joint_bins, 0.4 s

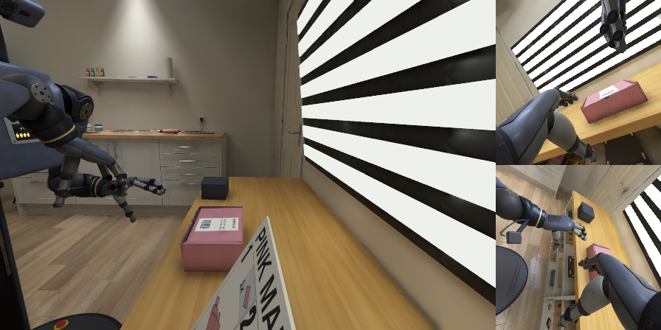R joints 71 60 -69 144 77 -70 20, 334 -119 193, -4 -8 -100, 46 88 -9, 96, tips 15 -12 123, 21 104 125, 4 106 126, -13 106 122, -28 101 104. L joints -26 13 -46 132 103 51 -107, 373 63 96, 72 -6 -70, -70 -15 -70, 96, tips 15 12 123, 21 -105 124, 4 -107 125, -12 -107 122, -28 -104 102. Torso joints 656. Base. Camera 675 -604 376, 1 98 -22, 100 -1 2

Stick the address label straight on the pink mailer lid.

done
